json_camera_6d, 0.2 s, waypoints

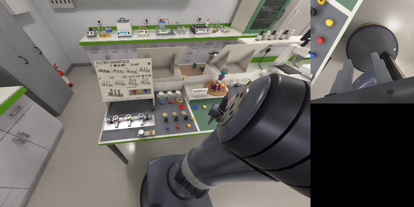R 318 111 559, 0 65 76, 84 41 -36, 34. Base. Head -6 49. Camera 751, 0 -66 -75
{"arm": {"position": [0.318, 0.111, 0.559], "rotation": [0.544, -0.635, 0.549, 0.839, 0.412, -0.356], "gripper": 0.034}, "base": [0.000, 0.000, 0.000], "head": [-0.106, 0.854]}

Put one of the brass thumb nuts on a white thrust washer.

{"arm": {"position": [0.331, 0.097, 0.590], "rotation": [0.465, -0.670, 0.579, 0.885, 0.351, -0.304], "gripper": 0.034}, "base": [0.000, 0.000, 0.000], "head": [-0.106, 0.855]}
